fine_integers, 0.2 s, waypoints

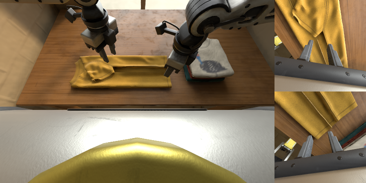R 319 -131 897, 7 0 -100, 88 -48 6, 42. L 376 114 912, -1 0 -100, 86 -52 -1, 39. Base. Head 0 69. Camera 96 0 1223, 36 0 -93, 0 -100 0
31879,-13128,89717,26679,15869,910,4188,37611,11415,91216,-27281,-15433,71,3877,0,0,0,-1,12008

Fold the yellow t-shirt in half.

31388,-13364,89563,27527,14087,1281,3888,38741,8737,91232,-28292,-13621,-59,3928,8,-3,0,-3,12000
